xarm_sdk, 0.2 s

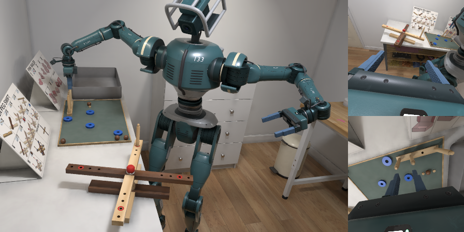R 123 -684 180, 0 1 -100, -79 -61 0, 34. L 209 426 302, 49 -79 -37, -85 -53 0, 110. Base. Camera 1284 442 796, -83 -34 -44, -42 90 10
right.set_servo_cartesian([123.1, -683.6, 179.8, -179.9, 0.3, -52.6])
right.set_gripper_position(264)
left.set_servo_cartesian([208.8, 426.0, 302.4, -179.9, -68.0, -58.2])
left.set_gripper_position(850)
base.move(0.0, 0.0, 0.0)

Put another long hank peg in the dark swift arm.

right.set_servo_cartesian([112.5, -708.6, 170.8, -180.3, 0.1, -52.6])
left.set_servo_cartesian([209.2, 425.8, 302.4, -179.9, -68.0, -58.2])
base.move(-0.1, 0.0, 0.0)
